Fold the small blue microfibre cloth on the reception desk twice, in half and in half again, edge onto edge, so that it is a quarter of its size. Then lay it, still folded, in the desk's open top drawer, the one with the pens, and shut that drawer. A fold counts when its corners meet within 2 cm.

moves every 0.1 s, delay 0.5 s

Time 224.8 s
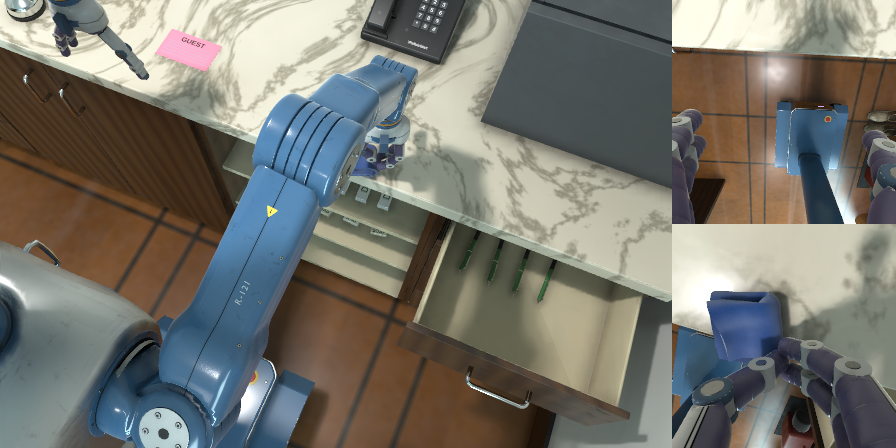C567 R518736385501600501600499497000t500496645i512504647m488504647e488628321 L397697412500600500592500461126t500575645i512426647m488426647e366598342

R491497499t500510496m500490497
R491497500
R491497500
R491497500
R493495499
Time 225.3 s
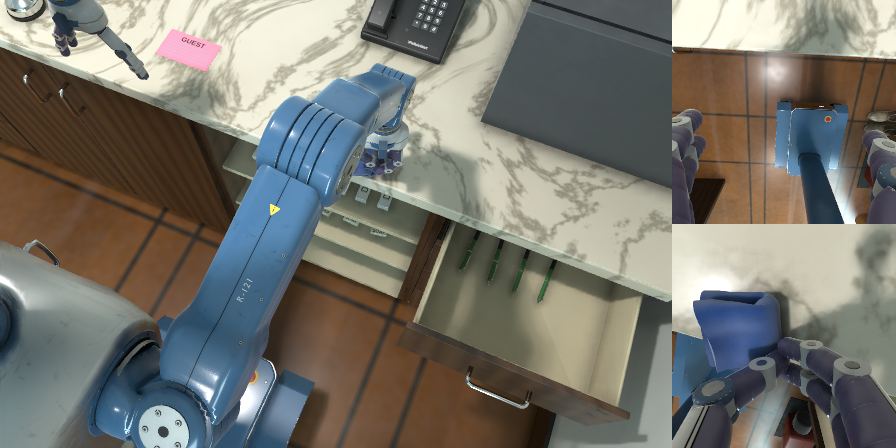C567 R518741385500600501600500497000t500496645i512503647m488503647e488631322 L397697412500600500592500461126t500575645i512426647m488426647e366598342

R494491499
R493486500500500499500
R490483502500500497500
R484481506500500493500m500492496
R478479509500500490500
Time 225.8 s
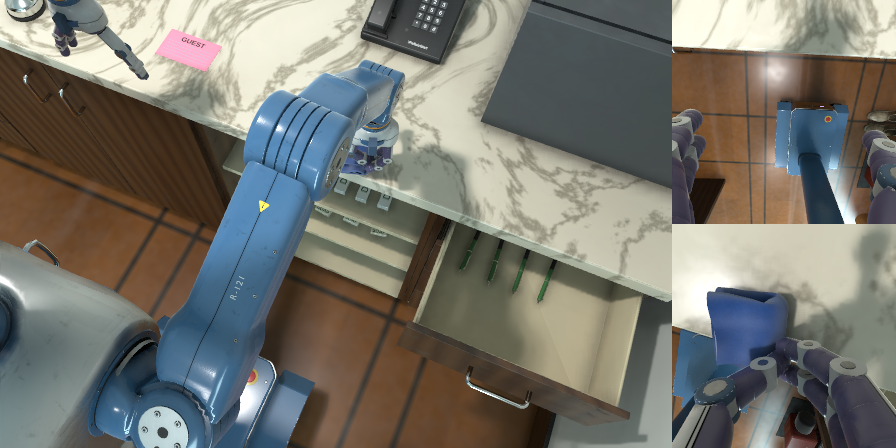C567 R513740386500600501600500498000t500497646i512502647m488502647e485630323 L396697413500600500592500461126t500575645i512426647m488426647e366598342

R477482509500500490500
R480485508500500491500t500498500i500502500m500502500
R489491503
R496496500i500502499m500502499
R500499498500500500500
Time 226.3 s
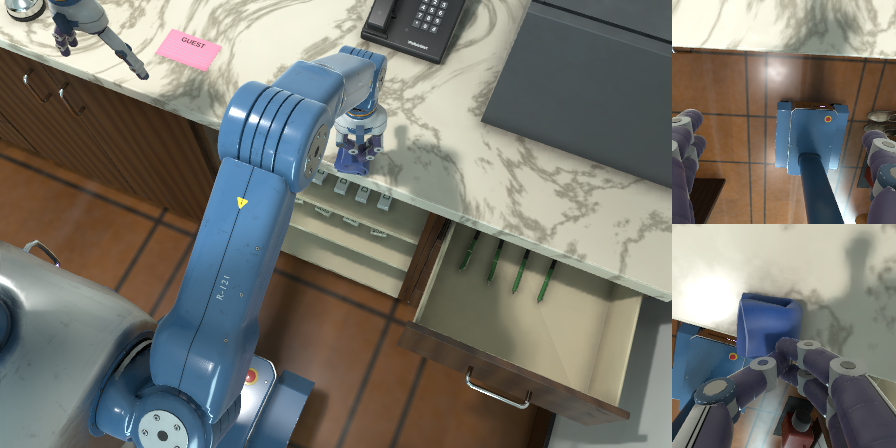C567 R509732389507600501600493497000t500497646i512502647m488502647e479625323 L397697412500600500592500461126t500575645i512426647m488426647e366598342

hold
Rt500501500i500499500m500499500
Rt500501499
R498499498
hold
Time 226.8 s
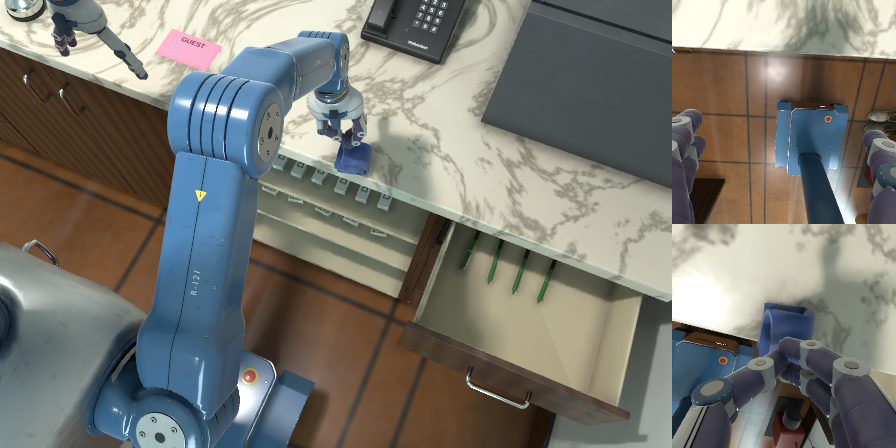C567 R503727392517598501598483497000t500495646i512504647m488504647e468622324 L396697413500600500592500461126t500575645i512426647m488426647e366598342

R498499498
Rt500501500i500499499m500499499
hold
R498499498
hold
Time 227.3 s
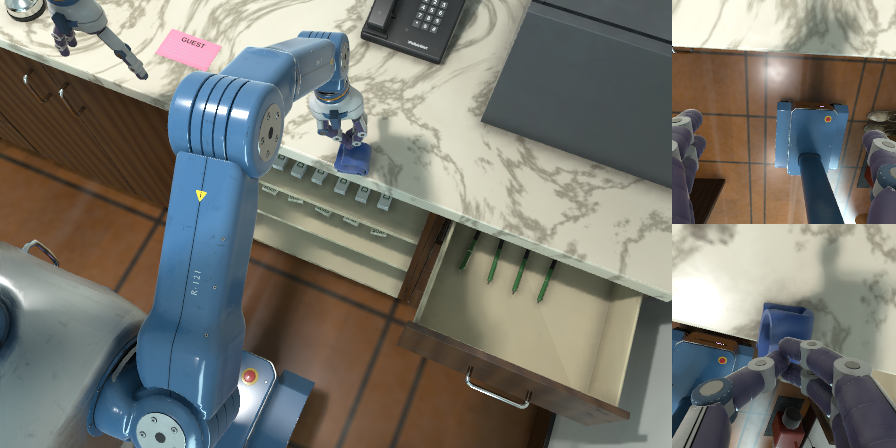C567 R503728392518598500598482497000t500496645i512504647m488504647e467622324 L396697413500600500592500461126t500575645i512426647m488426647e366598342

hold
hold
hold
hold
hold
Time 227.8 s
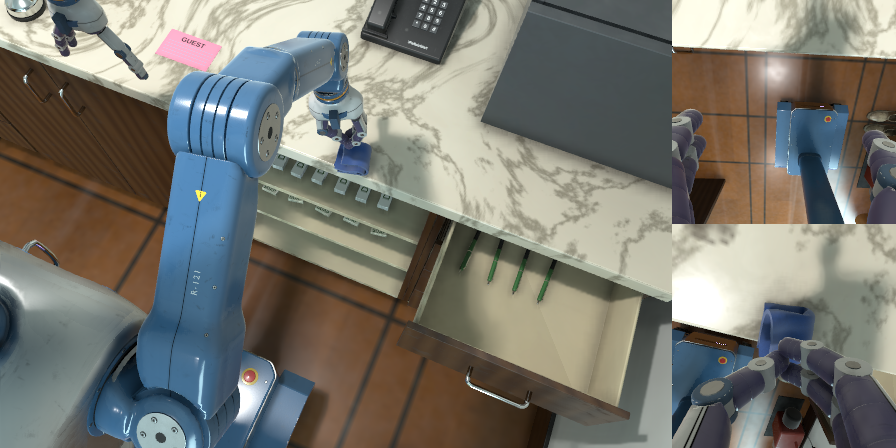C567 R502728392518598500598482497000t500496645i512504646m488504646e467622324 L396697413500600500592500461126t500575645i512426647m488426647e366598342

hold
hold
hold
hold
hold
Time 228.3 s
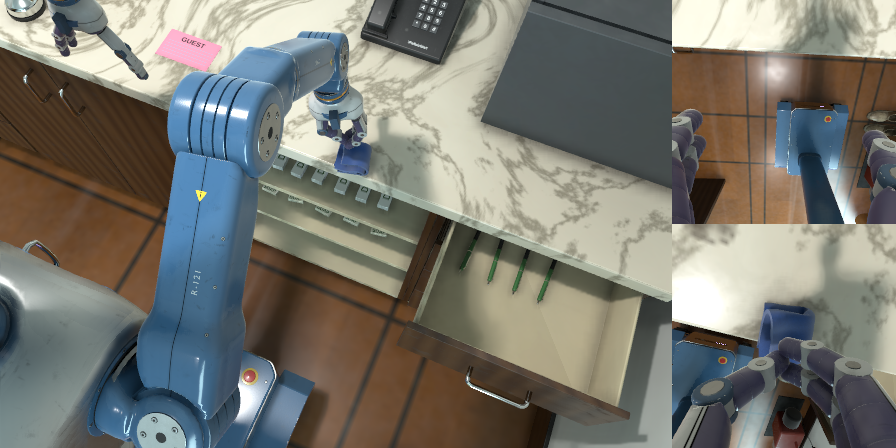C567 R502728392518598500598482497000t500496645i512504646m488504646e467622324 L396697413500600500592500461126t500575645i512426647m488426647e366598342

hold
hold
hold
hold
hold
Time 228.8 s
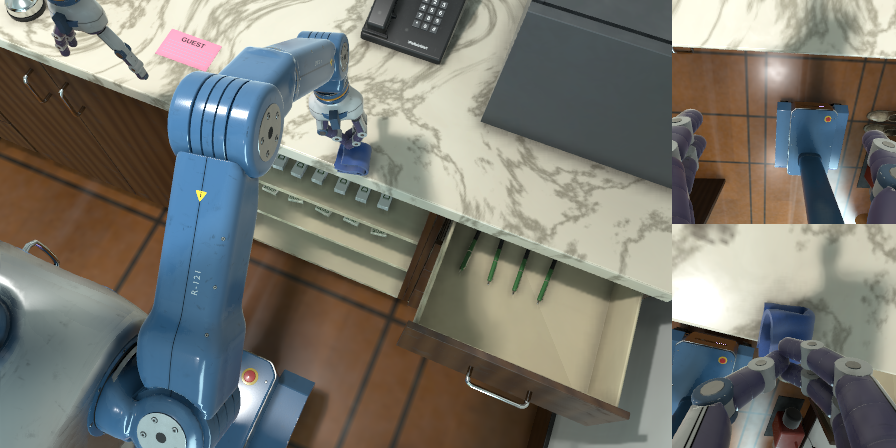C567 R502728392518598500598482497000t500496645i512504646m488504646e467622324 L396697413500600500592500461126t500575645i512426647m488426647e366598342

hold
hold
hold
hold
hold
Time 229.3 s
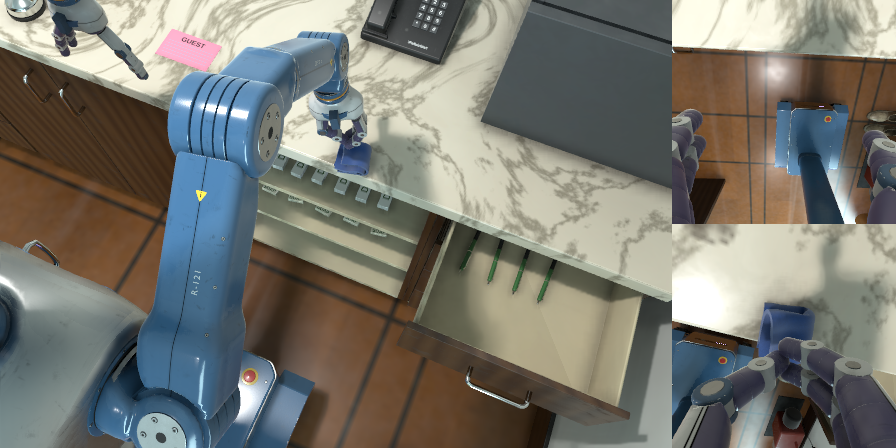C567 R502728392518598500598482497000t500496645i512504646m488504646e467622324 L396697413500600500592500461126t500575645i512426647m488426647e366598342

hold
hold
hold
hold
hold
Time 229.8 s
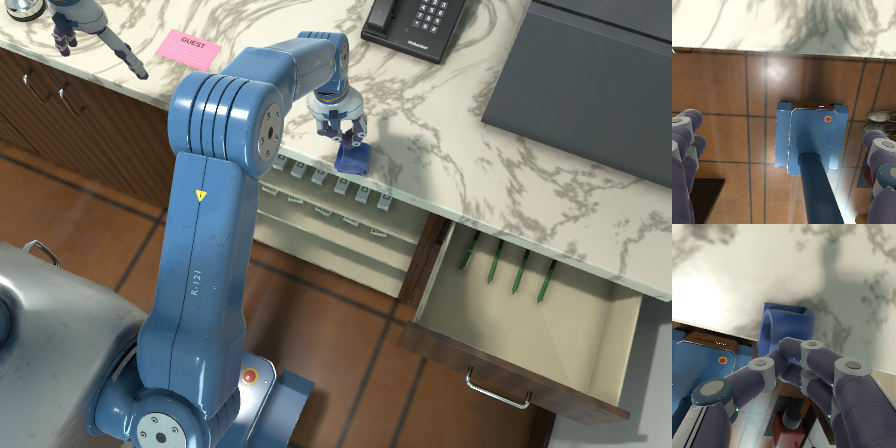C567 R502728392518598500598482497000t500496645i512504646m488504646e467622324 L396697413500600500592500461126t500575645i512426647m488426647e366598342

hold
hold
hold
hold
hold
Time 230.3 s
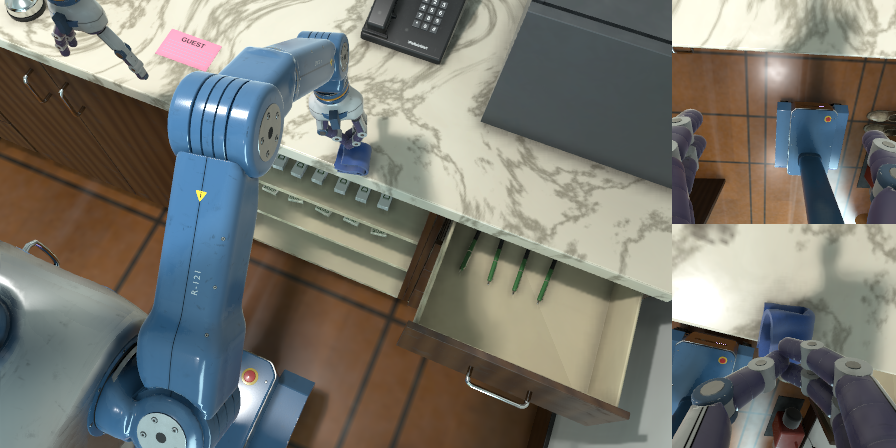C567 R502728392518598500598482497000t500496645i512504646m488504646e467622324 L396697413500600500592500461126t500575645i512426647m488426647e366598342

hold
hold
hold
hold
hold
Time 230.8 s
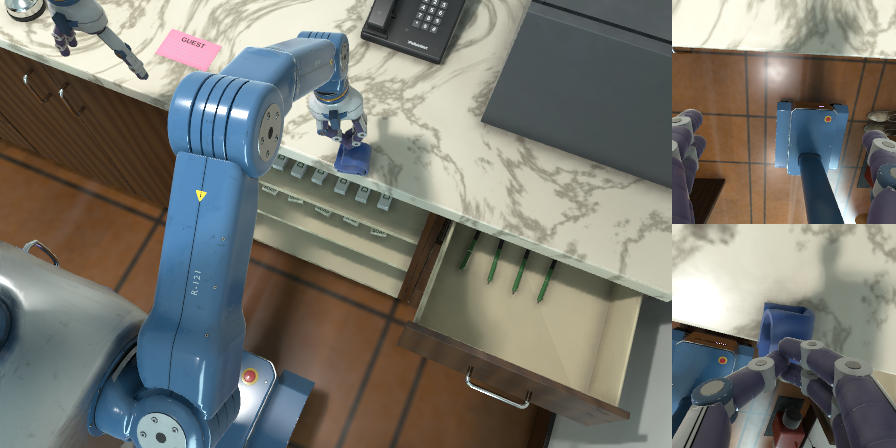C567 R502728392518598500598482497000t500496645i512504646m488504646e467622324 L396697413500600500592500461126t500575645i512426647m488426647e366598342

hold
hold
hold
hold
hold
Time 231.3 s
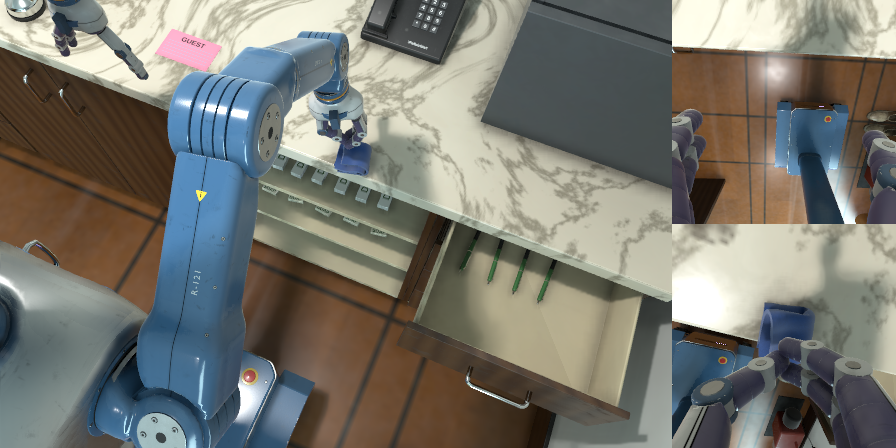C567 R502728392518598500598482497000t500496645i512504646m488504646e467622324 L396697413500600500592500461126t500575645i512426647m488426647e366598342

hold
hold
hold
hold
hold
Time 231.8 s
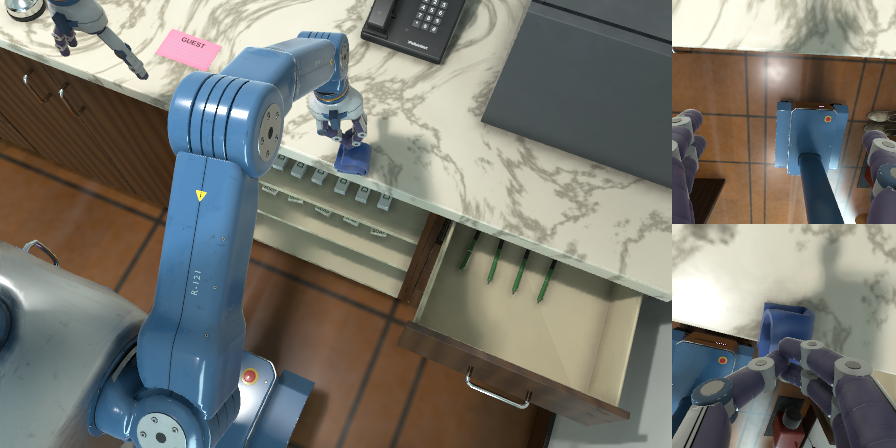C567 R502728392518598500598482497000t500496645i512504646m488504646e467622324 L396697413500600500592500461126t500575645i512426647m488426647e366598342

hold
hold
hold
hold
hold
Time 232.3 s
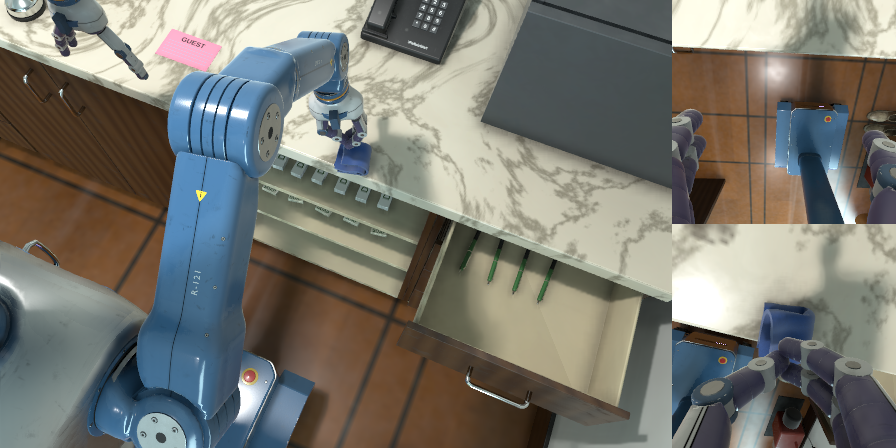C567 R502728392518598500598482497000t500496645i512504646m488504646e467622324 L396697413500600500592500461126t500575645i512426647m488426647e366598342

hold
hold
hold
hold
hold
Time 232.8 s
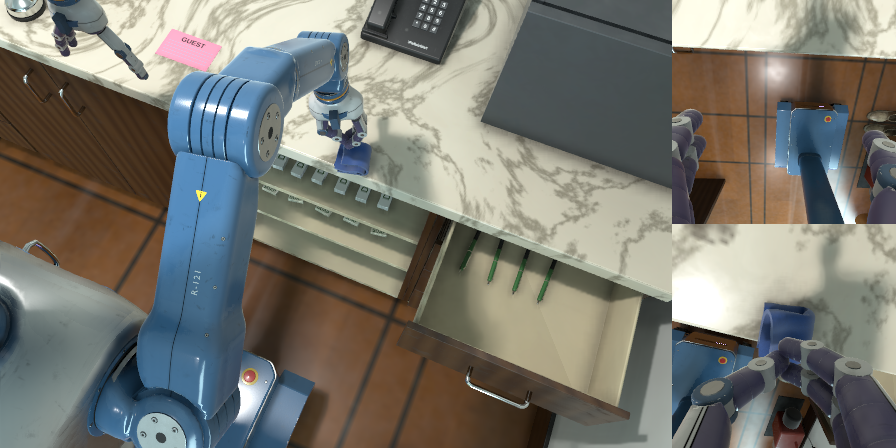C567 R502728392518598500598482497000t500496645i512504646m488504646e467622324 L396697413500600500592500461126t500575645i512426647m488426647e366598342

hold
hold
hold
hold
hold
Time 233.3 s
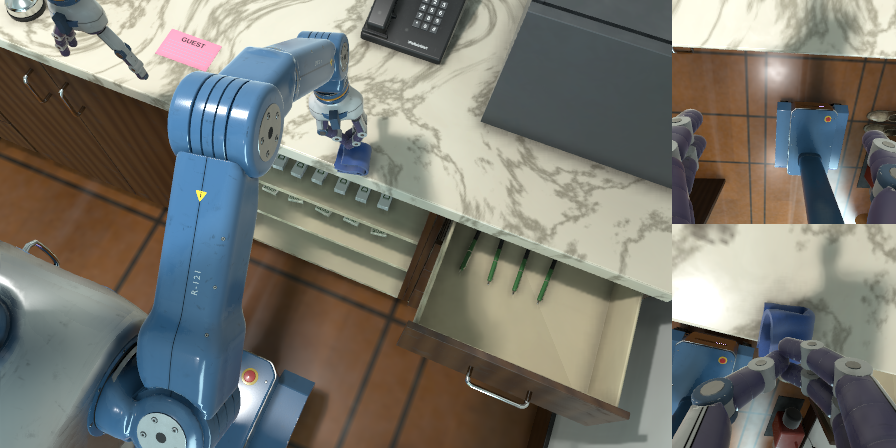C567 R502728392518598500598482497000t500496645i512504646m488504646e467622324 L396697413500600500592500461126t500575645i512426647m488426647e366598342

hold
hold
hold
hold
hold
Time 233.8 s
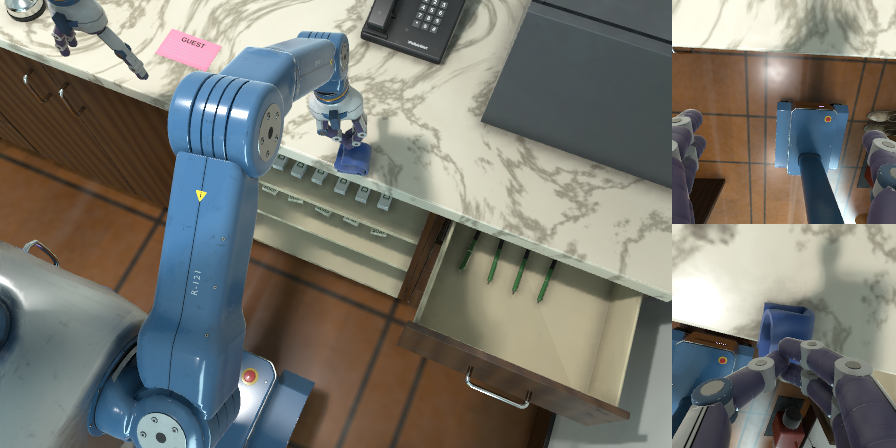C567 R502728392518598500598482497000t500496645i512504646m488504646e467622324 L396697413500600500592500461126t500575645i512426647m488426647e366598342

hold
hold
R498502498500501500500t500498500i500501500m500501500
R498505498500502499500t500489501i500510501m500511501
R498506498500502499500t500478501i500520501m500520501
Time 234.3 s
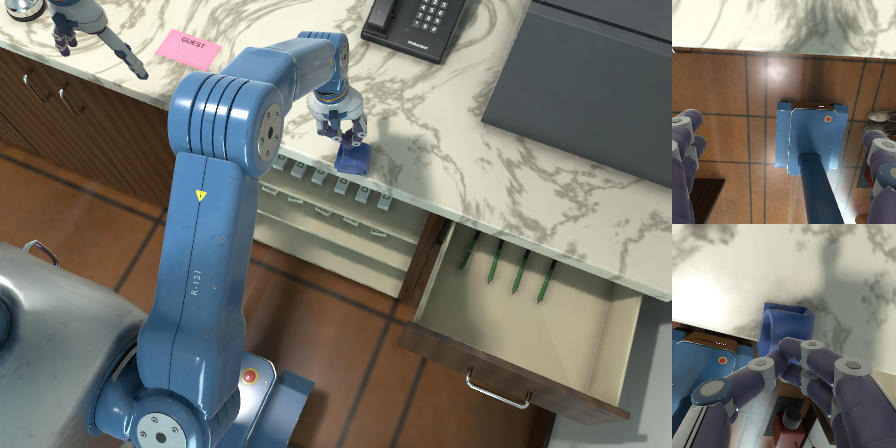C567 R502728392518598500598482497000t500496645i512504646m488504646e467622324 L396697413500600500592500461126t500575645i512426647m488426647e366598342

R499506498500502499500t500477500i500523500m500523500
R499505498500502499500
R498506498500503498500
R498506498
R498506498501502499500
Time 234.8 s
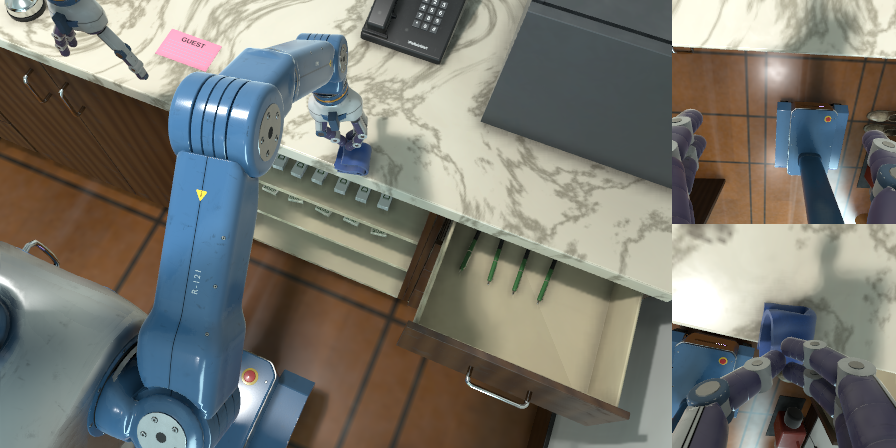C567 R502729392518598500598482495002t500490646i512508647m488509647e467623325 L396697412500600500592500461126t500575645i512426647m488426647e366598342

R499505498501503499500
R499506497500503499500
R498506497500503499500
R498506498500502499500
R498506498500503498500
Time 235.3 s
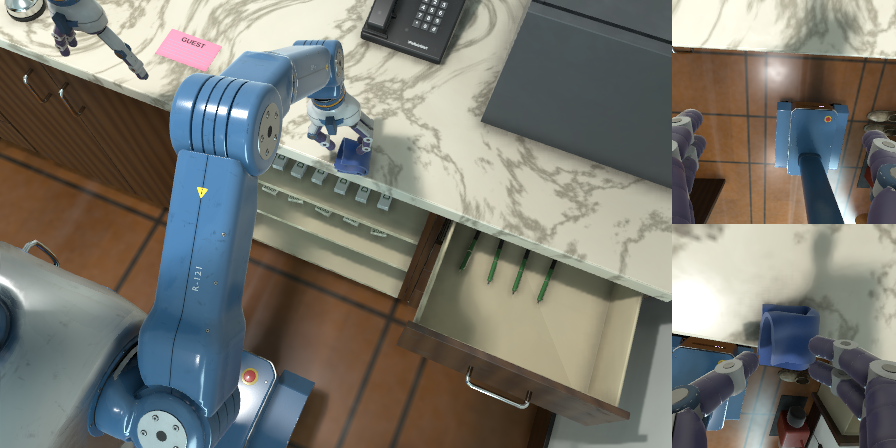C567 R502733392520598499598480492041t500470645i512528647m488529647e467625327 L396697413500600500592500461126t500575645i512426647m488426647e366598342

R498507498500503498500
R498508498
R498509498
R499509498
R499509498
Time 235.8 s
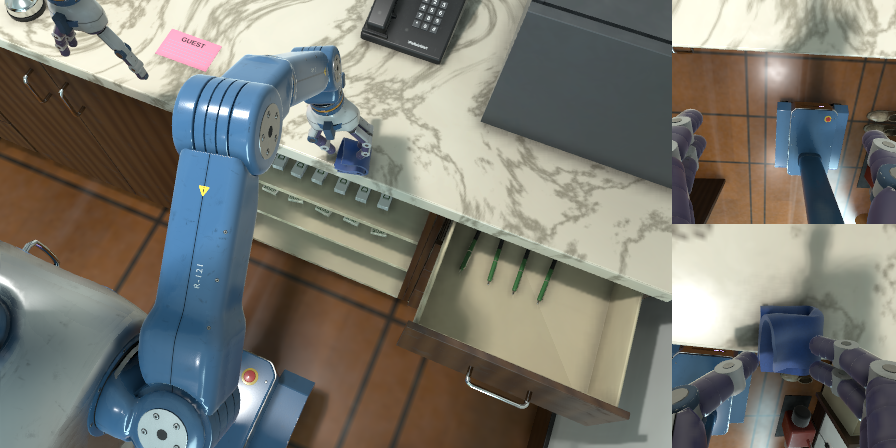C567 R502737391522598498597478486042t500470645i512529647m488529647e466627328 L396697413500600500592500461126t500575645i512426647m488426647e366598342

R499510498
R498510498
R498505498
hold
hold
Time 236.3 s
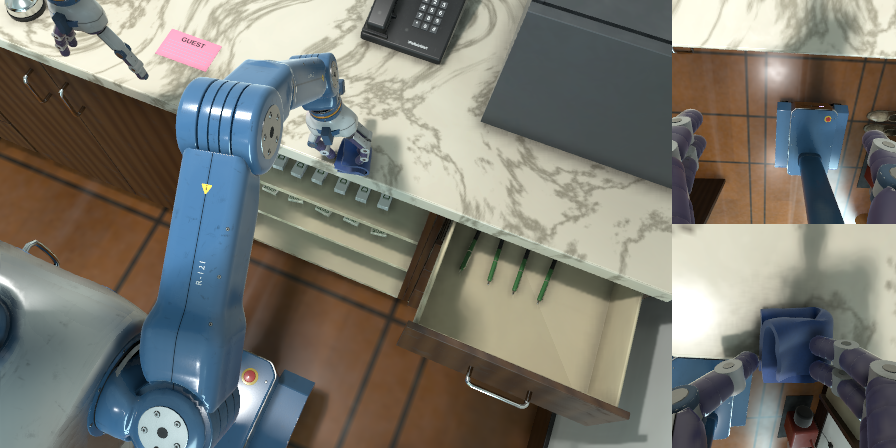C567 R502741391523597497596476484042t500470645i512529647m488529647e466630330 L396697413500600500592500461126t500575645i512426647m488426647e366598342

Rt500504501i500495500m500495500
R499502498
Ri500495500m500495500
Rt500505500i500495500m500495500
Rt500505500i500495500m500495500
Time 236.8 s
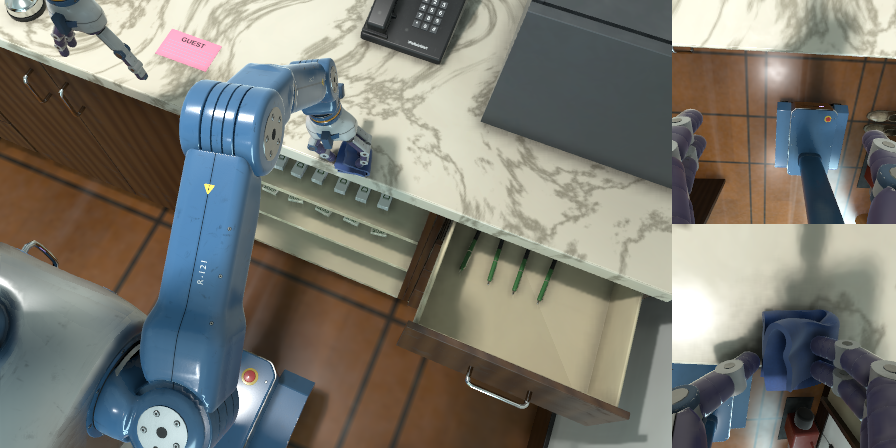C567 R502744391524597497596476484041t500471645i512530647m488530647e467632331 L396697412500600500592500461126t500575645i512426647m488426647e366598342

Rt500505500i500494500m500494500
Rt500505500i500494500m500494500
Rt500505500i500494500m500494500
Rt500505500i500493499m500493499
Rt500505500i500493499m500493499
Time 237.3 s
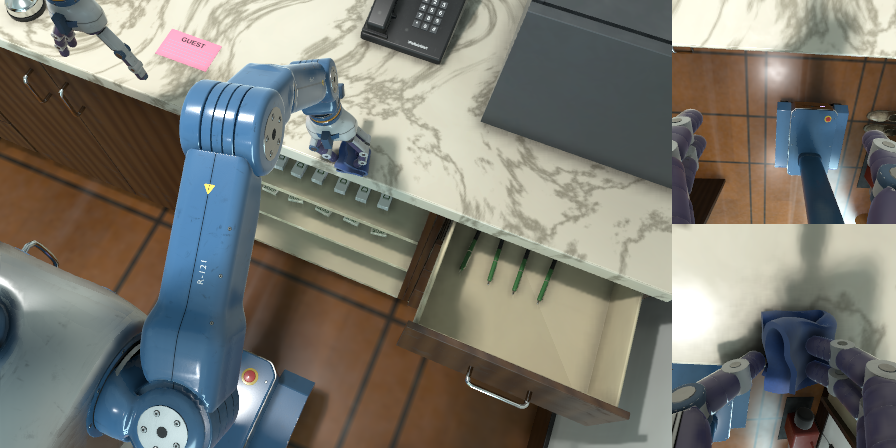C567 R502744391524597497596476484032t500477646i512526647m488525647e467632331 L396697412500600500592500461126t500575645i512426647m488426647e366598342

Rt500506500i500493499m500493499
Rt500506499i500493499m500493499
Rt500506499i500498499
Rt500506499m500498499
Rt500505500m500499499
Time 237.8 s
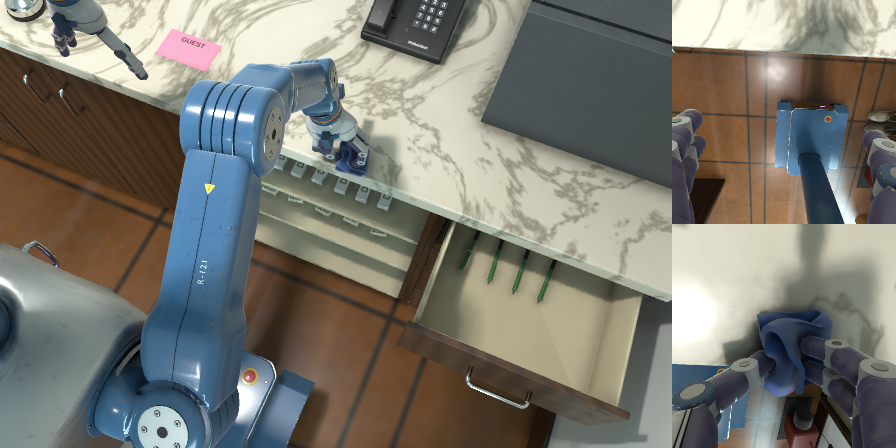C567 R502744391524597497596476484021t500483646i512522647m488521647e467633331 L396697412500600500592500461126t500575645i512426647m488426647e366598342

Rt500505500i500499500
Rt500505500i500499500
Rt500506500i500499500m500499500
Rt500507500
Rt500504498i500497499m500497499
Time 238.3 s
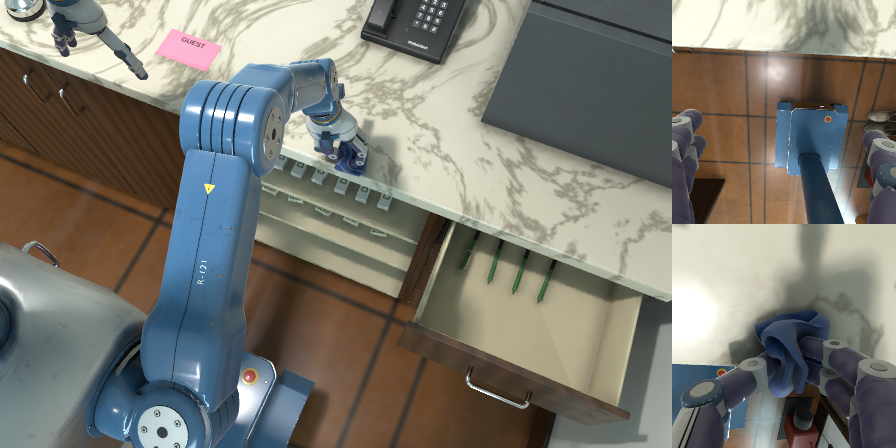C567 R502744391524597497596476484013t500490646i512520647m488519647e467632331 L396697412500600500592500461126t500575645i512426647m488426647e366598342

Rt500507496i500493498m500492498
Rt500510494i500490497m500489497
R500501498
R501495498
R502489498i500491498
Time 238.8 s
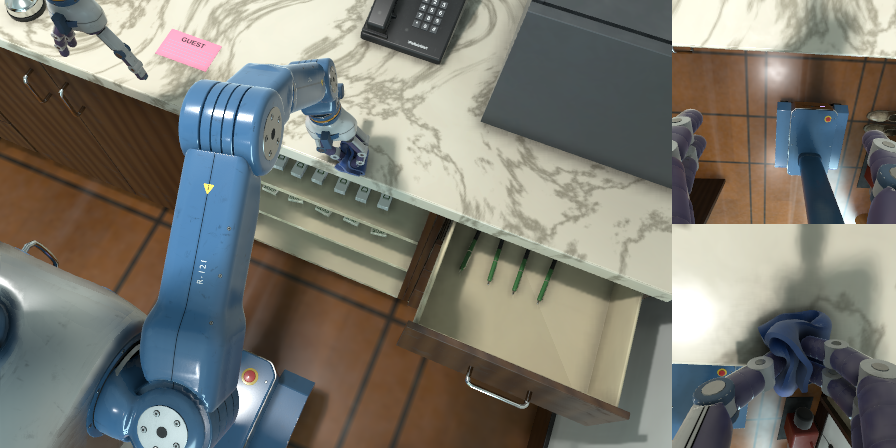C567 R502744391524597497596476484010t500495647i512522647m488521647e467632331 L396697412500600500592500461126t500575645i512426647m488426647e366598342

R503483497
R503477497
R502472497
R500469498
R499471498
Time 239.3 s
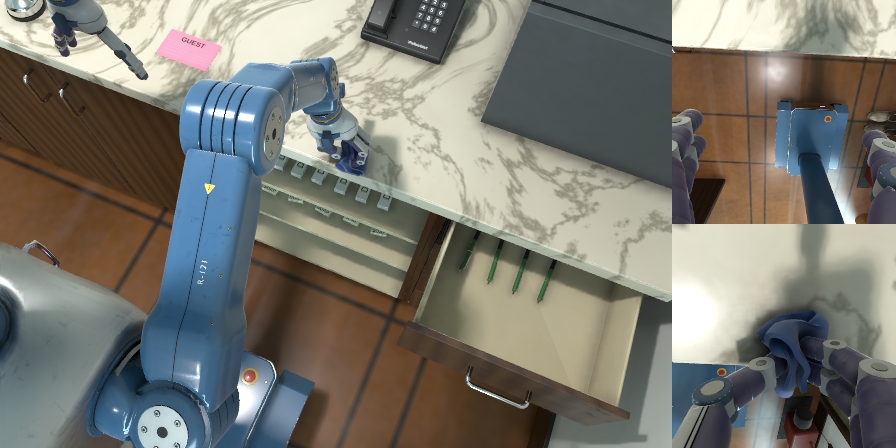C567 R503743391524597497596476484007t500496645i512520646m488519647e467632330 L396697412500600500592500461126t500575645i512426647m488426647e366598342

R498477499
R498487498
hold
R499499498
hold
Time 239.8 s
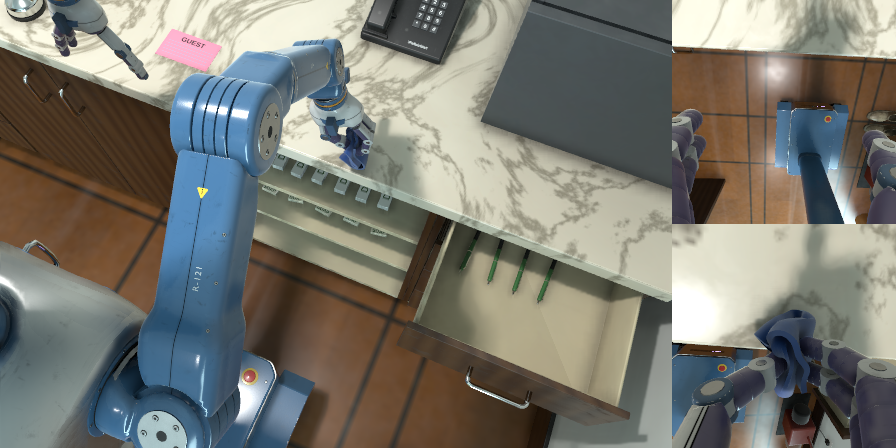C567 R504732391524597497596476484006t500496645i512519647m488519647e467625327 L396697412500600500592500461126t500575645i512426647m488426647e366598342

hold
hold
R506499491
R514500483500501499500
R525501474500502498500
